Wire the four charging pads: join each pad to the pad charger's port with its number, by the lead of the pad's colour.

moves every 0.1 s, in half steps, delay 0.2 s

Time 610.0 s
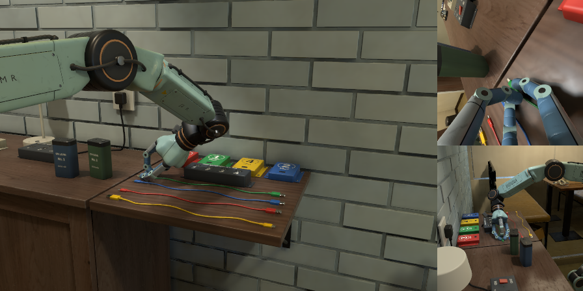C515 R451587494428564527560577478007t500512627i509506649m490506649e447510415

Ri484502492m516502492
Ri488503494m513504494
Rt500499501i491504495m511506495
Rt500499502i493504496m510506495
Ri493503496
hold
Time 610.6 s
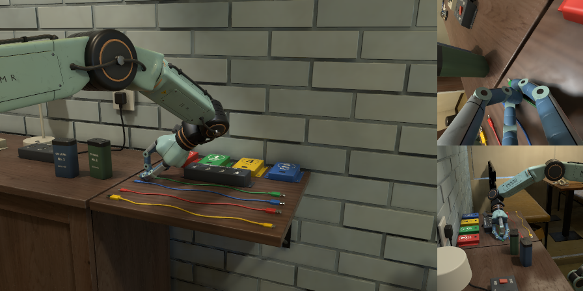C515 R451587494428564527560577478006t500512628i508506648m491505649e447510415

hold
R500504500
R502500501
R502496501
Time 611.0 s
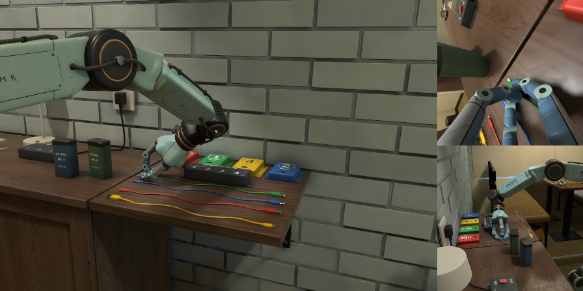C515 R450588494428564527560577478006t500511630i509506647m491506647e447510415

R500494500t500501497i497497499m502497499
R500490500i495493498m504492498
R500488500i492490496m504487496
R500488500i491490495m506487495
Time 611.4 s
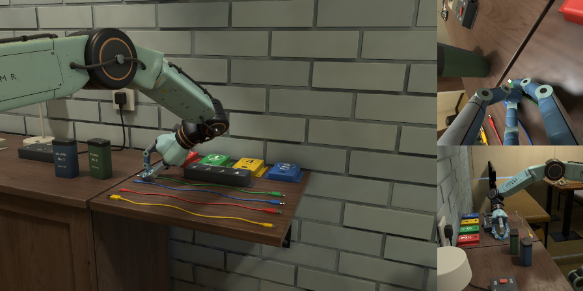C515 R451586494428564527560577478008t500512628i509507648m491508648e447509415

R500488500i489494495m508492495
R500490500t500500501i489499496m511500496
R500492500
hold
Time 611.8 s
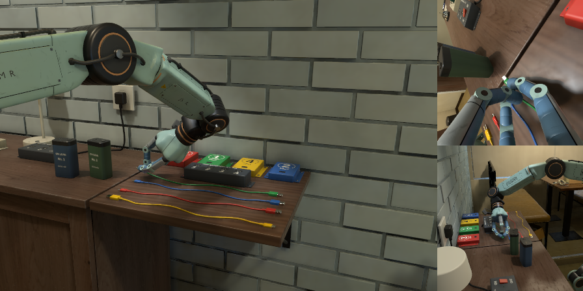C515 R451584494428564527560577478004t500512627i507499647m491493645e447507415

hold
hold
hold
hold
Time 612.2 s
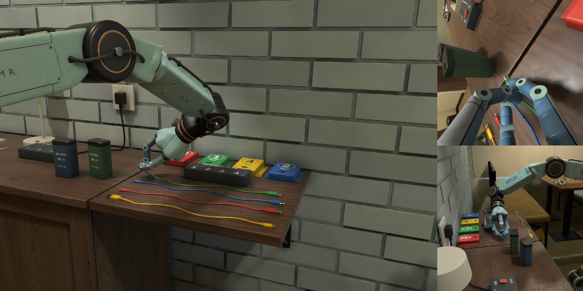C515 R451583494428564527560577478003t500512628i507502648m492496646e447507415

hold
R500508500
R500516500
R500518500
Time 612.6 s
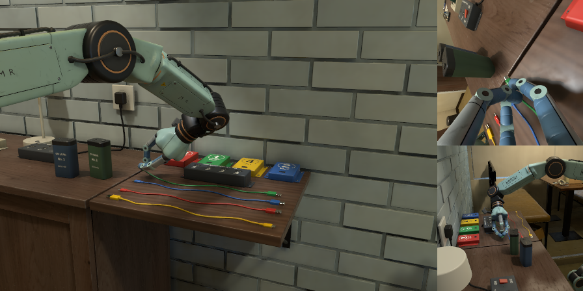C515 R451584494428564527560577478003t500512628i507502648m492496646e447507415

R500516500
R500510500
hold
hold
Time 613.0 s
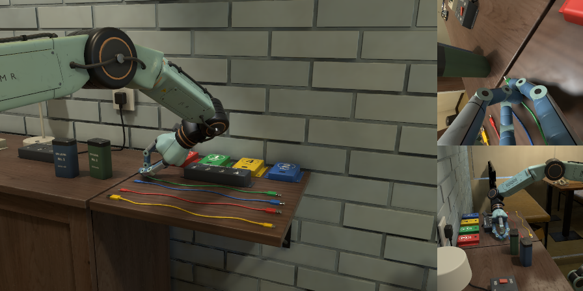C515 R451587494428564527560577478003t500512628i507502648m492496646e447510415

Ri509505501m490505502
Ri508505500m492505500
Ri508504500m492504500
Rt500499501i508505500m492508500
